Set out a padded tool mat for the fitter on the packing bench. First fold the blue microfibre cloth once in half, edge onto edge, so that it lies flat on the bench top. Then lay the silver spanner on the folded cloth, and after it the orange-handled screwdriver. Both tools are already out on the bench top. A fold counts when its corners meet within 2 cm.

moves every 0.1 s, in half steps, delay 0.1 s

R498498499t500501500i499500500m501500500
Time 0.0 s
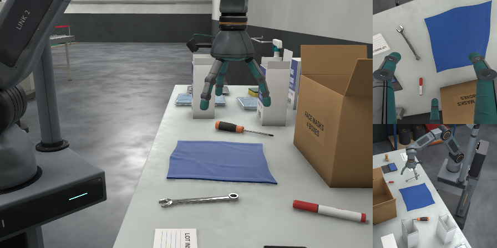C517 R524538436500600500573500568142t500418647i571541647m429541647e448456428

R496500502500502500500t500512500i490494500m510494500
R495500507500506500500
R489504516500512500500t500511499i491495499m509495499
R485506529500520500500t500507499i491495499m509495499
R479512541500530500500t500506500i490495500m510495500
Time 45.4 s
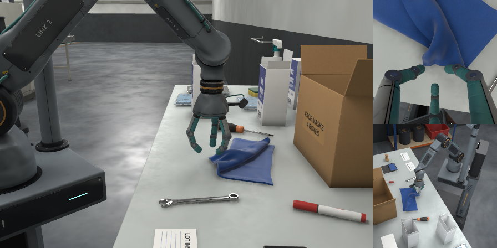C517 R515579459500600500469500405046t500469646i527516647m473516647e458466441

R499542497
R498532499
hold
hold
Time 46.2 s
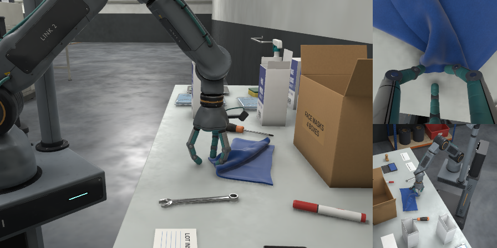C517 R516585459500600500468500405040t500472646i524515646m476514647e461468442

R505500493t500504500i497498500m505498500
Rt500504500i497497500m505498500
R503500495t500504500m505498500
R503500495t500504500i497498501m505497500
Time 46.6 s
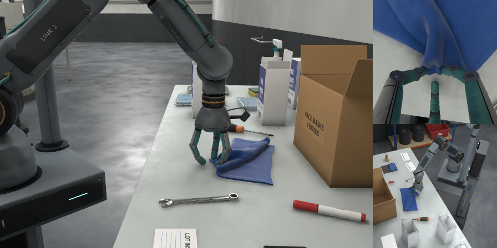C517 R517585458500600500468500405030t500477646i520512646m481511647e461469442

R503500495t500504501i497498501m505497500
R503500495t500504501i497498501m505497500
R503502495t500505500i497497500m505497500
R503502495t500506500i496497500m505497500
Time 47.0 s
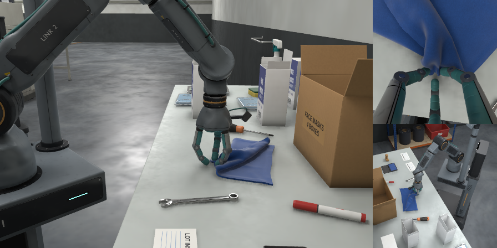C517 R517585458500600500468500405020t500482647i516510646m486508647e462469441

R503502495t500506500i496497500m505497500
R503502495t500505500m505497500
R503502495t500505500i497497501m505497500
Rt500505500i497497501m505497500
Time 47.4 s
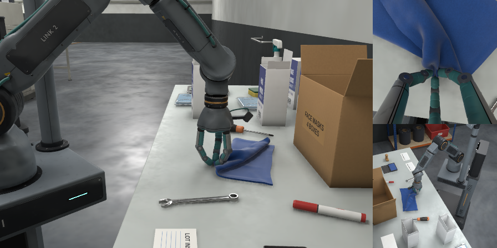C517 R518585457500600501468501405009t500488647i512508646m491505647e462469441

R501502496t500505500i497497500m506496499
Rt500506500i496496500m507496499
Rt500501499i495496499m508496498
Rm504498498
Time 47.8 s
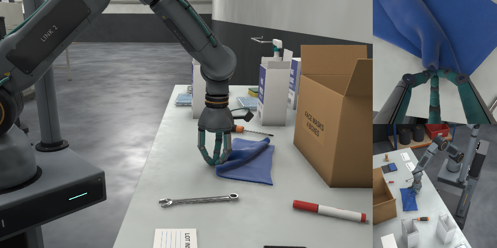C517 R518585457500600501468501405005t500490648i510507648m492504649e462469441

Rt500512494i489492493m515492491
Rt500520490i480487486m524487483
Rt500526485i473483478m531483474
hold
hold
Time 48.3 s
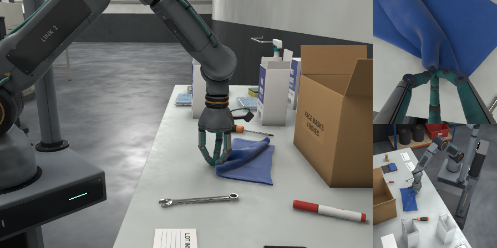C517 R519585457500600500468500405000t500493647i509506647m495502648e462469441

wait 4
R503494499500502500500
R509484501500506500500
R516470501500512500500
R520460502500516500500
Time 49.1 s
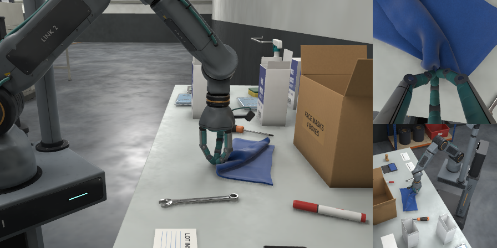C517 R520583457500600500465500406000t500494646i509506647m495502648e462469441

R528456498500520500500
R537460492500522500500
R544470482500524500500
R547480474500522500500
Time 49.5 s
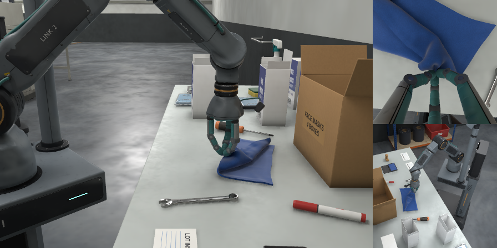C517 R526576456500600500454500411000t500494646i509506647m495502648e463470440

R543488474500518500500
R532492478500514500500i473484479
R518494488
hold
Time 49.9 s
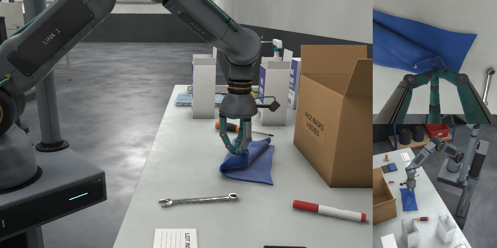C517 R532575452500600500446500416000t500494646i509506647m495502648e466472438

hold
hold
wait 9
R501498498500504500500
R505496493500508500500
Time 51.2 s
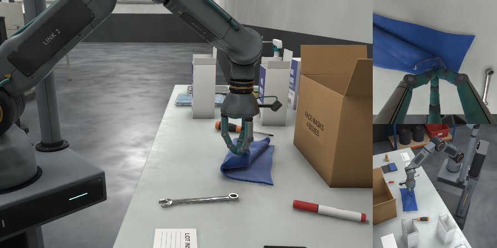C517 R533575452500600500445500416000t500494646i509506647m495502648e466473438

R511494488500516500500
R518492481500524500500
R524490475500534500500
R526492469500540500500
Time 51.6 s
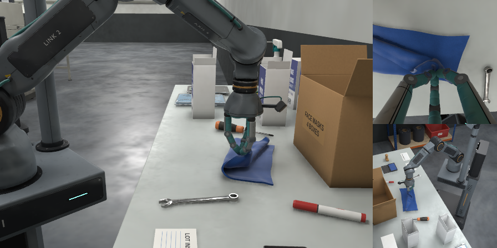C517 R535574450500600500437500423000t500494646i509506647m495502648e467473437

R524494465498544499500
R519500462498544499500
R513504463500540500500
R509506465500534500500
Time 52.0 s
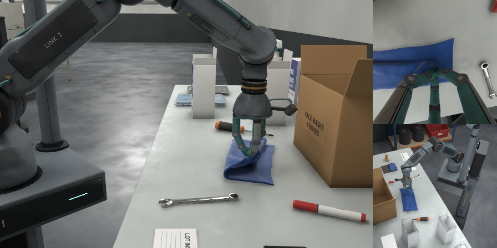C517 R540574444500600500417500444000t500494646i509506647m495502648e470476433

R505504475500526500500
R503502482500518500500
R500500490
hold
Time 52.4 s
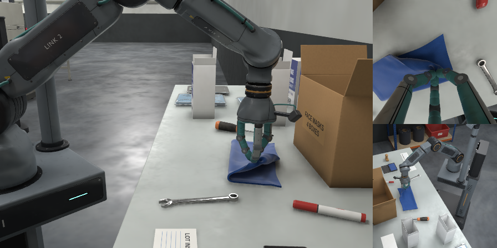C517 R541575440499600500411500455000t500494646i510505647m495502648e471477431

hold
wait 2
R500500490
R503504478
R505508465
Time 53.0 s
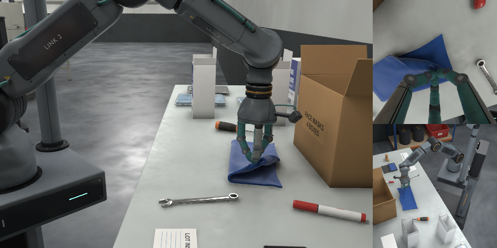C517 R541575439499600500411500455000t500494646i510505647m495502648e471477431

R508512457
R507518459
R504524466
R500526478
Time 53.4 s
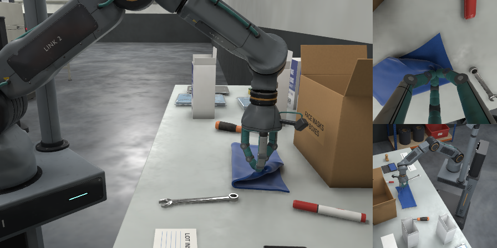C517 R542578432499600500411499455000t500494646i510505647m495502648e473479427

R498524489
R498516496
R498508499
hold
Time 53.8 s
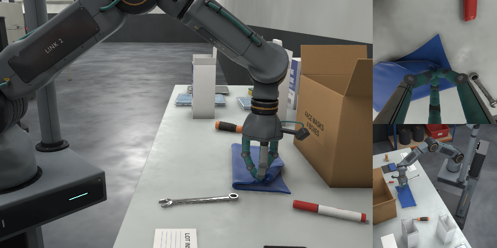C517 R542582431499600500411499455000t500494646i510505647m495502648e474480427

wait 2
Rt500518488i476486482m526486479
Rt500506494i488493491m511494489
Rt500491499i503502498m493504497
Rt500485501i508505500m487508499
Rt500484502i509506501m486510500
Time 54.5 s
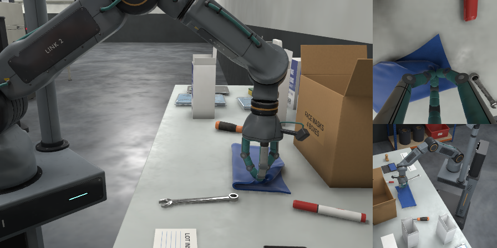C517 R542582431499600500411500455004t500490645i511506645m493503645e474481427

Rm490507502
Rt500496501i503502501m496503501
Rt500501500
hold
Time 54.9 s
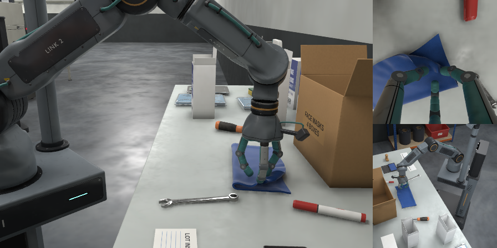C517 R542582431499600500411500455027t500479647i519511647m481511647e474481427

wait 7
R501490496
R503480492
R507468486
R509460484
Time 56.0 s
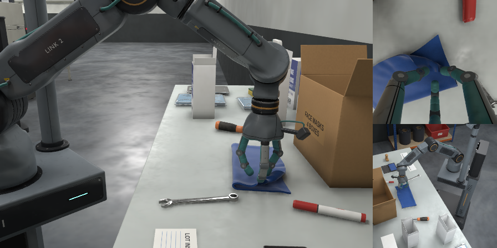C517 R543581430499600500411500455027t500479647i519511647m481511647e474480426

R510452482
R509444484
R507436486
R506430487
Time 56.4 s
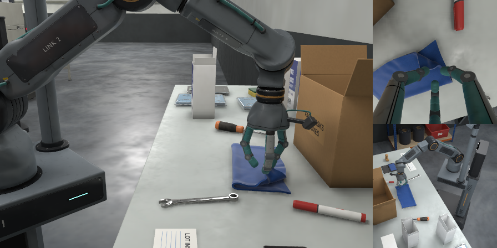C517 R545572427499600500411500455027t500479647i519511647m481511647e472478425

R504440491
R503458492
R501476496
hold
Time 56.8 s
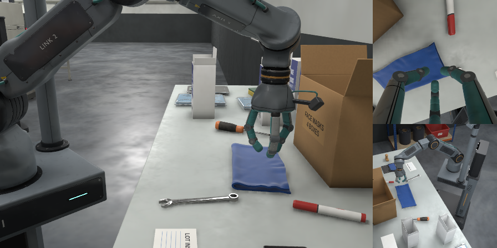C517 R546563426500600500411500455027t500479647i519511647m481511647e471476424

hold
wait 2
Rt500497501i502501501m498501501
Rt500483505i515509505m485508505
Rt500462505i534520505m466519505
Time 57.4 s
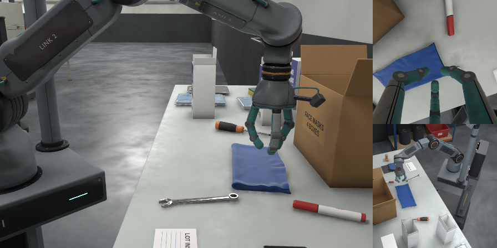C517 R546562426499600500411500455028t500478647i519511647m481511647e471476424

Rt500450501i545526500m455526500
Rt500457495i539523495m461523495
Rt500473494
Ri511506496
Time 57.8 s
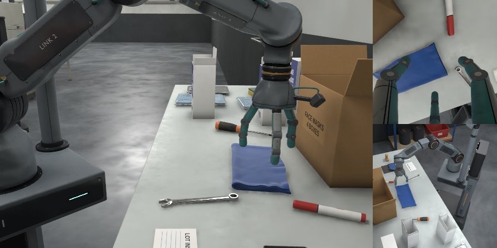C517 R546562426499600500411500455132t500425649i564537650m436537649e471476424

hold
hold
hold
R492498497501496498500t500513500i490495500m510494500
